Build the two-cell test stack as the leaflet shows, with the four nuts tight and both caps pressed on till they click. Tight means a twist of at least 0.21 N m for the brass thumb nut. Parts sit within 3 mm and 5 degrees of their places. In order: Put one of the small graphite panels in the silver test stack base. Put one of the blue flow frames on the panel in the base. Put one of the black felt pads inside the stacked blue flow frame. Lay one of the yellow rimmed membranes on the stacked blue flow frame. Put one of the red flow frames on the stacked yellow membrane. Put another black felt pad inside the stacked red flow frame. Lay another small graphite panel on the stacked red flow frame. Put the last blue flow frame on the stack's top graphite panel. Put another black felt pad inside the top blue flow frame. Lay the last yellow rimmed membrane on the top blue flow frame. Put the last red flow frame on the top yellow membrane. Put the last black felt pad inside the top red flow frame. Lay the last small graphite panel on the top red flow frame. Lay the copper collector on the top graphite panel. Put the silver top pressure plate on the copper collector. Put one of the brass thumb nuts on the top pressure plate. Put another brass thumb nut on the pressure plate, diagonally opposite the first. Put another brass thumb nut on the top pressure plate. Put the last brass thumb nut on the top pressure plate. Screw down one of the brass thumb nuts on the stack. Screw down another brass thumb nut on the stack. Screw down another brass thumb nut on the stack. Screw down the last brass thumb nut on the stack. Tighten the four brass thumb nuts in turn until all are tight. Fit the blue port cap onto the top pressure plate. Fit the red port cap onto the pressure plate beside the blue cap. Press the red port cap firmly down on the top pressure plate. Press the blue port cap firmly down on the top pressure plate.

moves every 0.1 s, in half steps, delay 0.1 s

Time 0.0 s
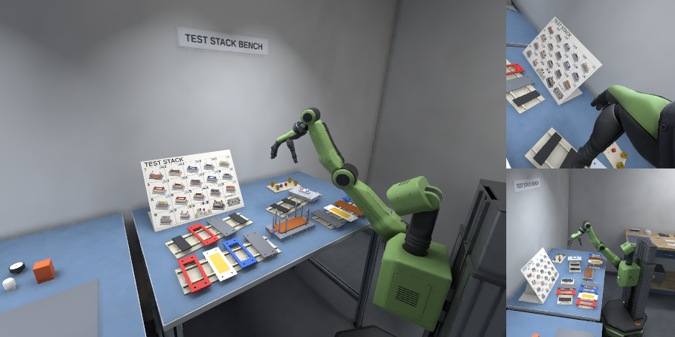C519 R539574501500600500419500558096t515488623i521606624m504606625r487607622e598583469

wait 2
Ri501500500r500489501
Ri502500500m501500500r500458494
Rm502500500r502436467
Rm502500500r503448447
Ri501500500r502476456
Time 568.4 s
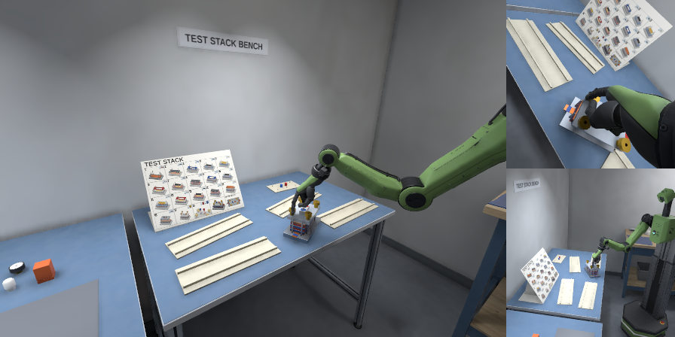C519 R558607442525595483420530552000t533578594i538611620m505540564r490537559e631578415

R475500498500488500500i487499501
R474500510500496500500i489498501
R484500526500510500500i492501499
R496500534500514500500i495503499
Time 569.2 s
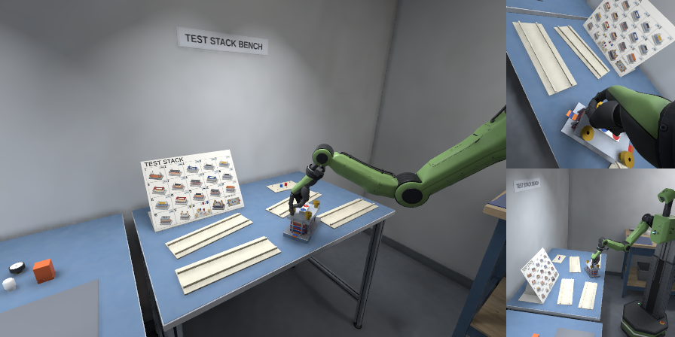C519 R553607441526595484419530550000t533578594i526597625m505540564r490537559e627575415

Ri495516495
Ri494516494
R510502535500514500500i494517494
R526502549500526500500i494519493
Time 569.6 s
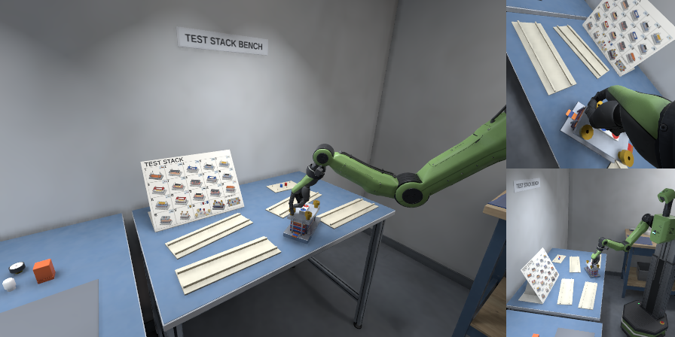C519 R554607442526595483420531551000t533578594i530599624m505540564r490537559e627575416

R530498559502530500500
R524490560502526500500i489518492
R518480551502520500500i485514493
R517468539i483510495
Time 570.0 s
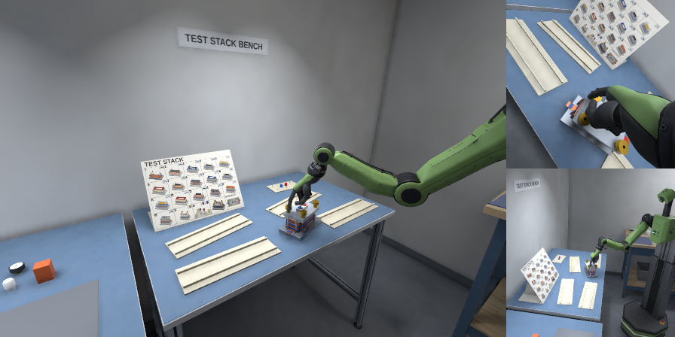C519 R556606446524595480426531559000t533578594i539615618m505540564r490537559e628575419

R522464542502520501500i481510496
R528470557502532501500i480508497
R528488559500536502500i499491505
R525504552500536500500i505490506
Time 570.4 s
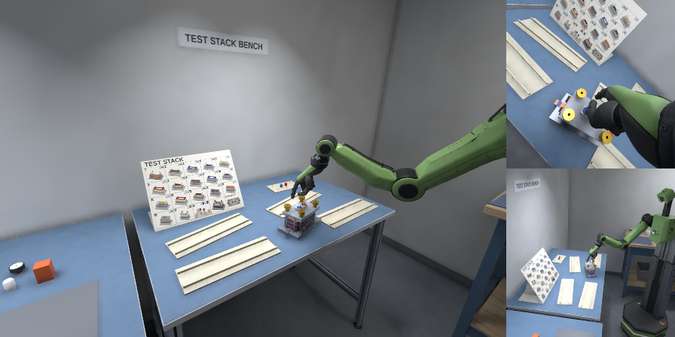C519 R560600456520595477438530572000t533578594i520622615m505540564r490537559e630573424

R518516535500526500500i506489505
R510522516500512500500i505493503
R506526507
R505524505
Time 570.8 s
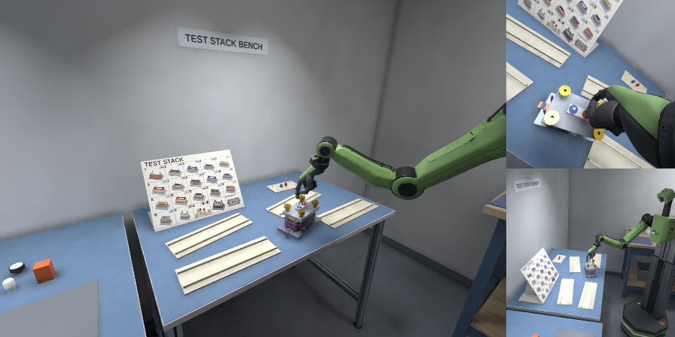C519 R562605460517595475447531579000t533578594i528611621m505540564r490537559e632574426

R507518511500506500500
R507508521500512500500
R516502525500518500500
R530500522500524502500
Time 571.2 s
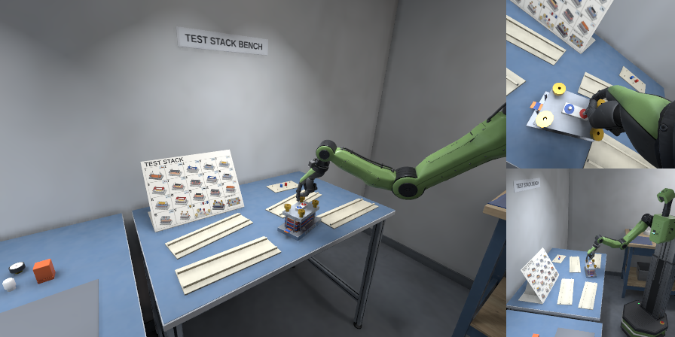C519 R564607464515595474453531583000t533578594i530610622m505540564r490537559e634574428

R538500512500524500500
R544500504500520498500
R542500496500510498500i489500501
R531500491500498498500i486500501
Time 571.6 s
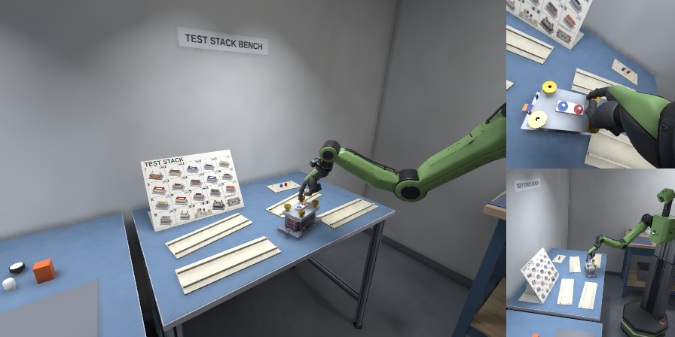C519 R568607462512595473461530587000t533578594i542612619m505540564r490537559e638577428

R513498487501488498500i483499502
R491500488500482498500i485499501
R467500491500480500500i497499500
R460500503500486500500i502499500
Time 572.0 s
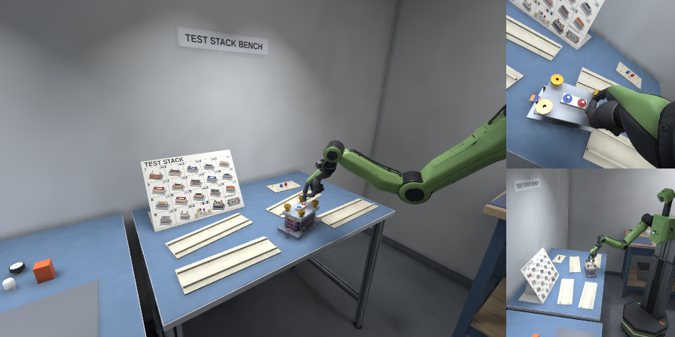C519 R567607460516595475450530581000t533578594i524609622m505540564r490537559e637577426

R470500513i504501500
R492498520500506500500i503501500
R514498525500518500500
R528500522500526500500
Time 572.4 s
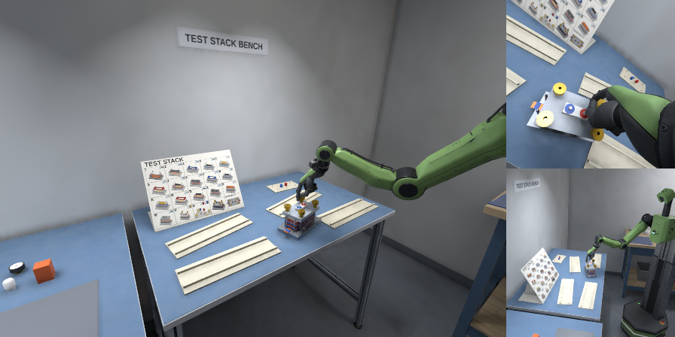C519 R564607464515595474453530583000t533578594i529610622m505540564r490537559e634574428

R536502512500524500500
R544500504502520500500i496500500
R542502496500510498500i492500501
R533500490500500498500i487499501
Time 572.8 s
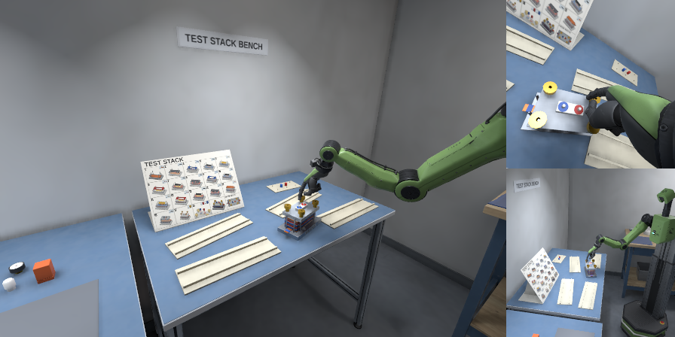C519 R568607462512596473460529587000t533578594i541609620m505540564r490537559e638577428

R514500489500490498500i485500501
R487502489500480498500i489501500
R463502490500478498500i498500500
R459500499500484498500i501501500
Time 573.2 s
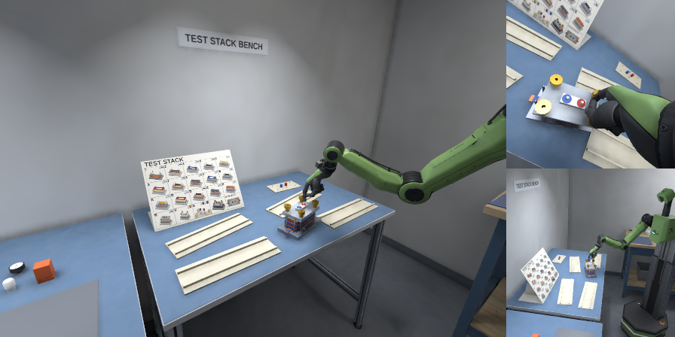C519 R567607460516595474450530581000t533578594i526609621m505540564r490537559e637577426

R474498512500496500500i502501500
R500498525500512502500
R523500527500524502500i501500500
R537500518500528500500
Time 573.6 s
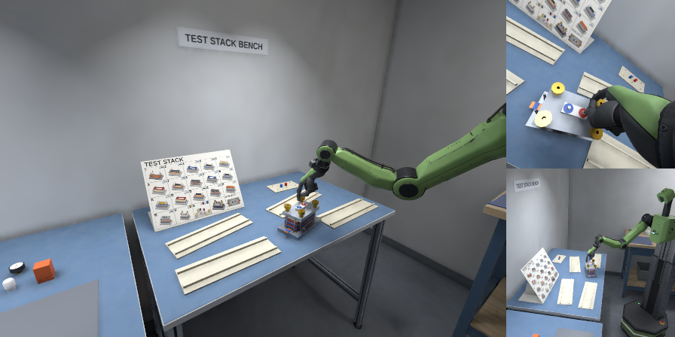C519 R565607463514595473454530584000t533578594i532609621m505540564r490537559e635574428

R541498515500526498500i497500500
R536490520500522498500i491500501
R530480524500516498500i487500501
R526466525502514500500i484502500
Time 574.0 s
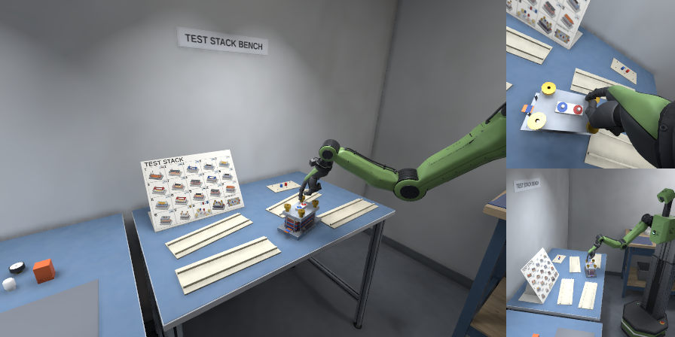C519 R567606463512595471463531588000t533578594i542606622m505540564r490537559e637575429

R530462507502506500500i482504500
R540470476502494500500i482507499
R537488446502482500500i496503499
R525504432500474500500i503500500
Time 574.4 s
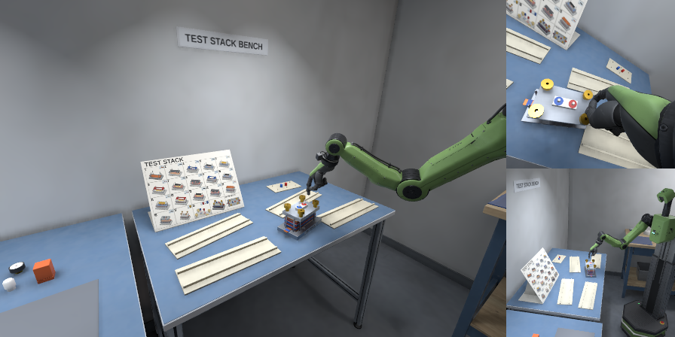C519 R574600459513595473459530586000t533578594i524610621m505540564r490537559e640578427

R513516443500478500500i505500500
R506524472
R503526493
R502524501
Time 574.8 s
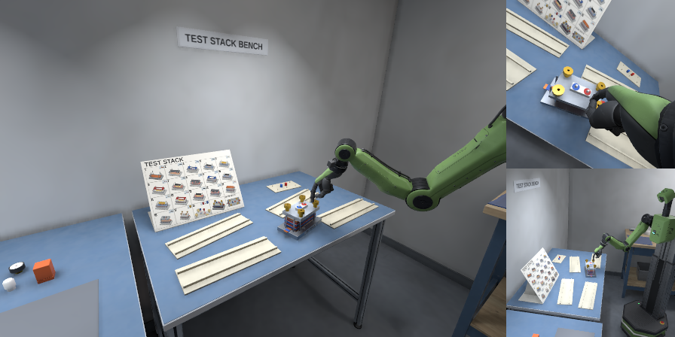C519 R576605451515595475450530581000t533578594i529610621m505540564r490537559e644582423

R504518507500504498500
R506508517500514498500
R513502522500522500500
R530502524500528500500
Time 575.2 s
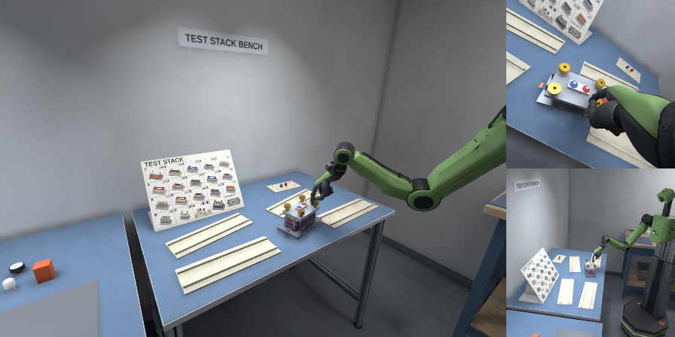C519 R576607453514595473457530585000t533578594i534607622m505540564r490537559e645582424

R543500519500528500500i497503499
R549500509500524498500i491503500
R548500501501512498500i484502501
R540500495501498498500i479500503
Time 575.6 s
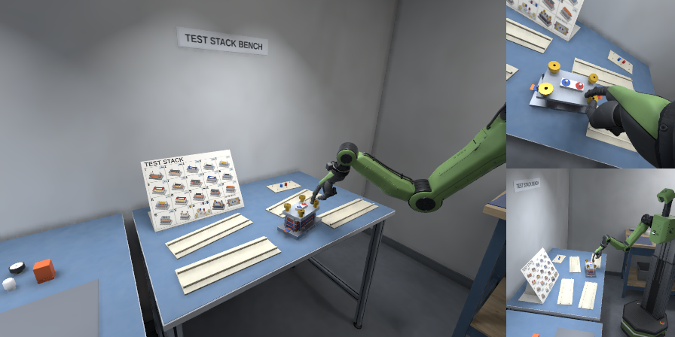C519 R580607452510596472464529589000t533578594i550615616m505540564r490537559e649584424

R522498491501488496500i474497505
R502498491499482496500i473494506
R487498499500484498500i476493505
R478500509500490498500i483487506
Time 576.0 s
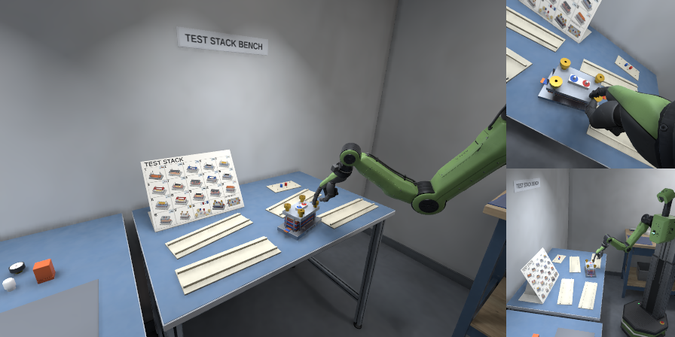C519 R579607450515596475451530582000t533578594i531618618m505540564r490537559e648584422

R480502513i486485506
R490502509i490489503
R501502504500502500500i492493501
R505500503i495495501
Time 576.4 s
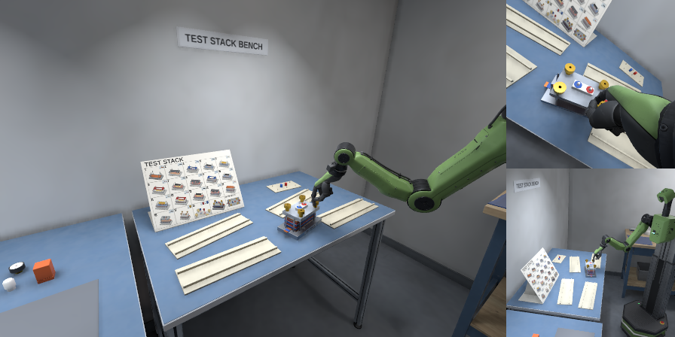C519 R575607451516595475449530581000t533578594i519603623m505540564r490537559e645583422

Ri498497501
R507500511500508498500i500498500
R512500524500518498500i501500500
R521502530500526498500i500503499
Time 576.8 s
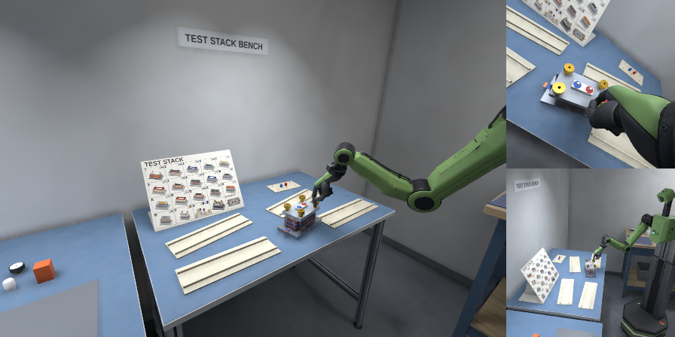C519 R576607452515595474453530583000t533578594i523597625m505540564r490537559e645583423

R538502530500532498500i498507498
R551502523501532498500i498513497
R558502517501526498500i495515496
R551502508501514496500i490512498
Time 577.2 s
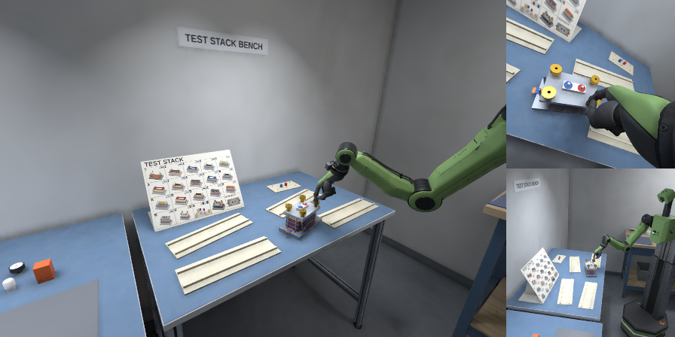C519 R580607453509596472466529589000t533578594i537600624m505540564r490537559e649584424

R534502498501498496500i486511497
R504502491500484498500i490511496
R472500484500474498500i501504498
R458498487500476498500i505500500
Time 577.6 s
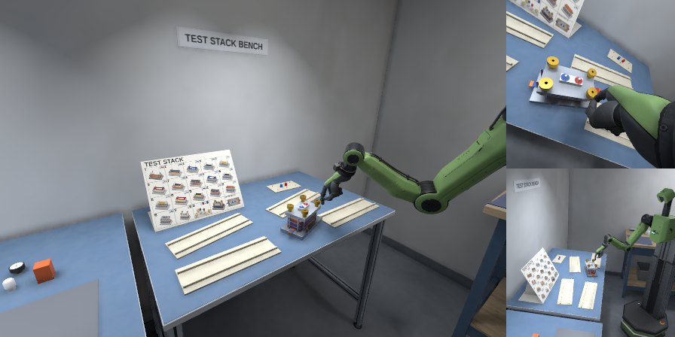C519 R583607451514595473458531586000t533578594i519609621m505540564r490537559e650585423

R457498500500484502500i508502500
R471502517500496500500i505503499
R491502525500510500500i502500500
R512498524500522500500
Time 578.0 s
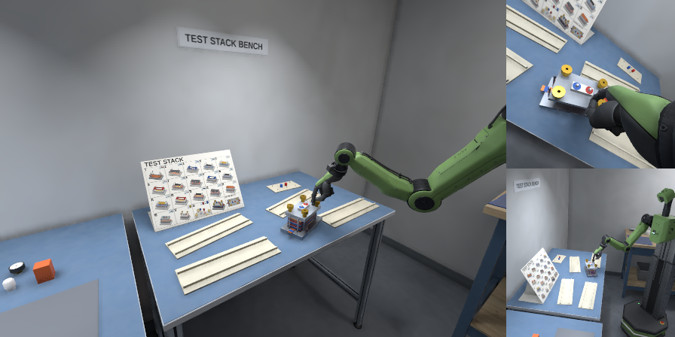C519 R577607454515595473455531584000t533578594i528611621m505540564r490537559e645583424

R529498518500528500500
R540500511502528500500
R546500504502522500500
R544500496500510498500i488500501
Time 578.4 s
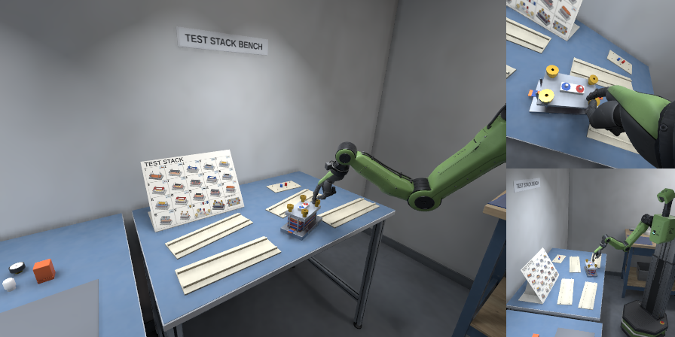C519 R580607454510595472467530590000t533578594i543612619m505540564r490537559e649584425

R535500490501496498500i482498502
R520500487501486498500i479496503
R499500488499480496500i479496504
R485500495499482496500i481488507
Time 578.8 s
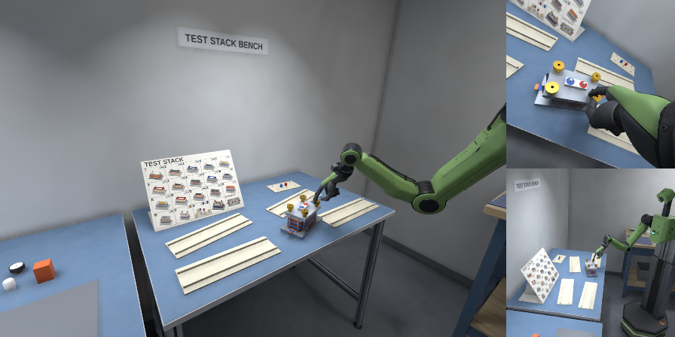C519 R581607451514596474456530585000t533578594i534619616m505540564r490537559e649585422

R475500506500488498500i487486507
R479500517500502500500i493489504
R498502525500518500500i501496501
R510500524500520500500i500501500
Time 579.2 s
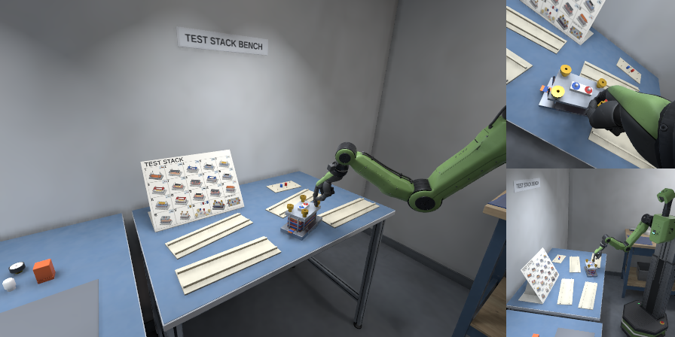C519 R577607453514595473455530584000t533578594i524600624m505540564r490537559e646583423

Ri501503499
R510502514500506498500i500505499
R510502514500506498500i500508498
Ri498510497
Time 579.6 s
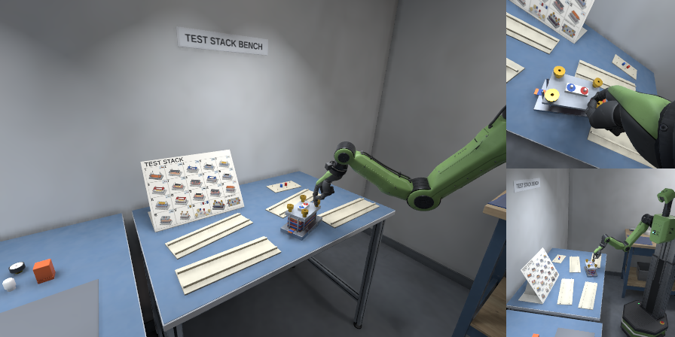C519 R577607454513595473459530586000t533578594i530597625m505540564r490537559e646582424

Ri498512496
R518504514500514500500i497514496
R539504526500534500500i497514496
R547498532501540498500i495517495
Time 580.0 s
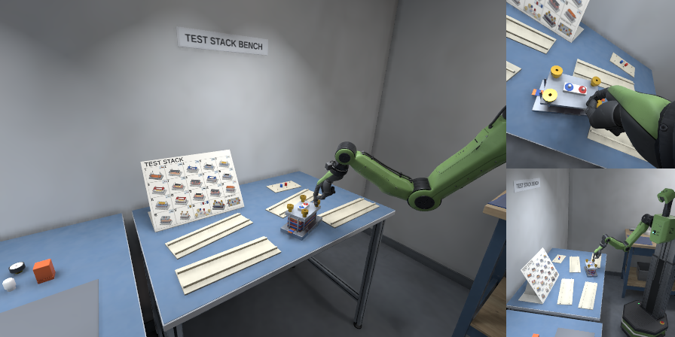C519 R579607454510595472467530589000t533578594i538597625m505540564r490537559e648583425

R541492535501534496500i490521493
R530484538501524498500i489525492
R516474531501516498500i491526491
R494474499500494498500
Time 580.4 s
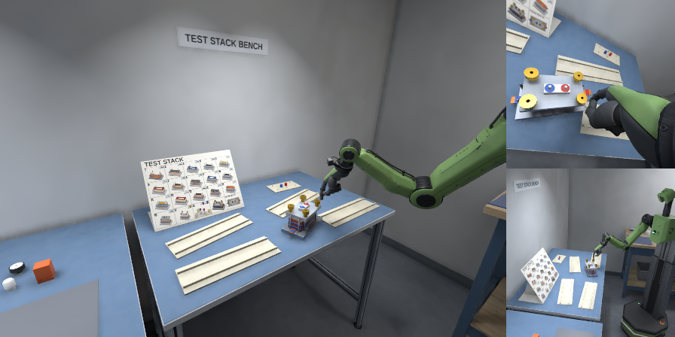C519 R585603459506595470482530594000t533578594i527617618m505540564r490537559e649582428

R475478463500464500500i501496502
R464484443500444500500i503492504
R460492444500440500500i503492504
R456498451500444500500
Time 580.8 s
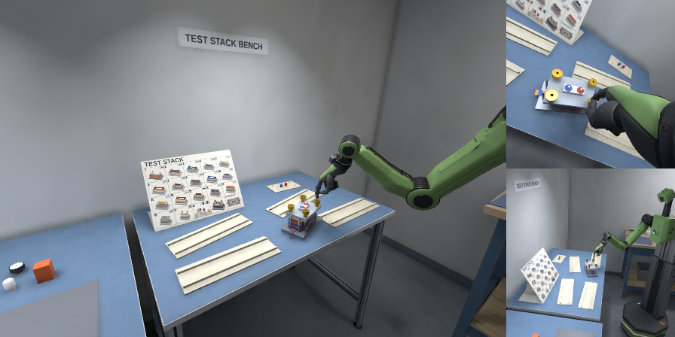C519 R578600450516595475451530582000t533578594i528612621m505540564r490537559e644582423

R452502452500446500500
R449506448500448500500
R448508446500450500500
R460514460500462500500
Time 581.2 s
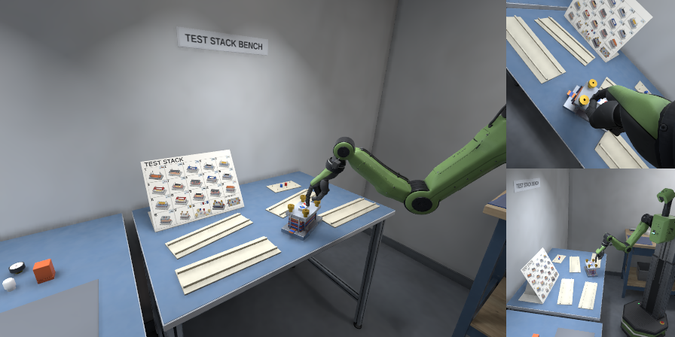C519 R568601439525595483423531556000t533578594i529610621m505540564r490537559e636581415

R482522484
R498526499
R502524501
R501518506500504500500
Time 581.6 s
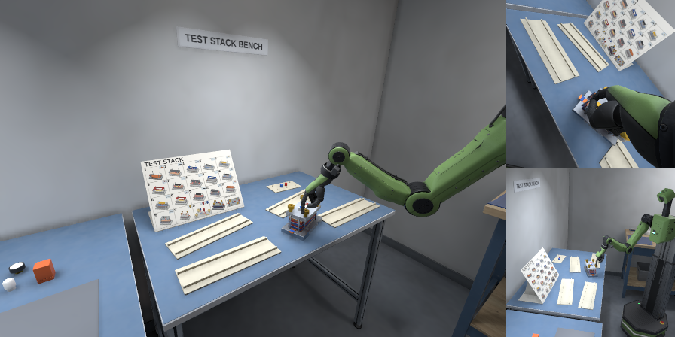C519 R566606438526595484419531550000t533578594i529610621m505540564r490537559e636582413

R496508517500512500500
R503502528500520500500
R517500535500524500500
R532500530500524500500
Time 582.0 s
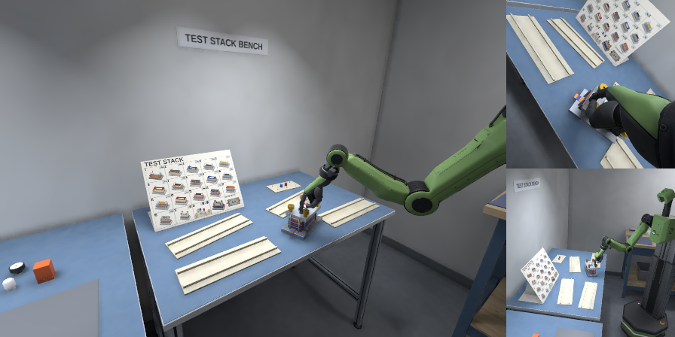C519 R566607442524595481425531559000t533578594i532613620m505540564r490537559e637581416

R541500517500522500500
R534500498500510500500i497496502
R518500481500494500500i499498501
R499500471500482500500i500499500
